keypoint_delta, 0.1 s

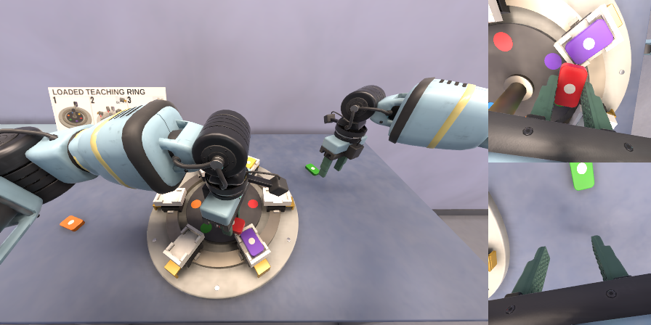R 271 354 368, 0 100 -1, 90 1 43, 56. L -28 334 182, -1 100 0, -34 0 -94, 31. Base. Head 0 41. Camera 449, 0 66 75, 100 0 0

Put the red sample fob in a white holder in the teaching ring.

R527513522498499503499499501 L557500515511501508495500496 B500500500 E501500
